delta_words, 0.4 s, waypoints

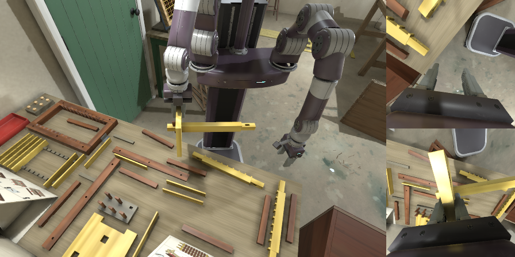R -44 529 542, -1 100 0, 100 1 4, 22. L 424 758 495, 0 100 0, -12 0 99, 56. Base. Camera 845, 1 75 66, 100 -2 0

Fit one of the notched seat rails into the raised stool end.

R right 1 up 1 tipaway 0 close 22 L near 1 cw 1 B499501484
